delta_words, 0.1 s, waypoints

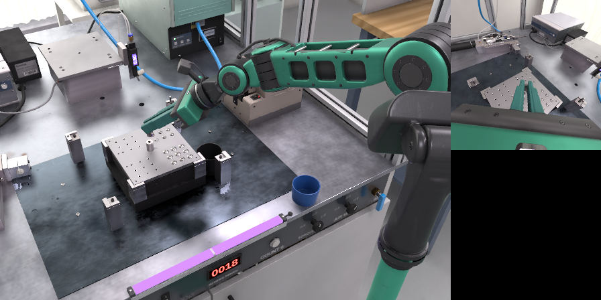R -177 717 913, -76 62 17, 22 0 98, 9. Camera 878, 1 66 75, 100 -1 0

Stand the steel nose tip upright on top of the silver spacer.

R left 4 down 10 tipaway 0 close 9
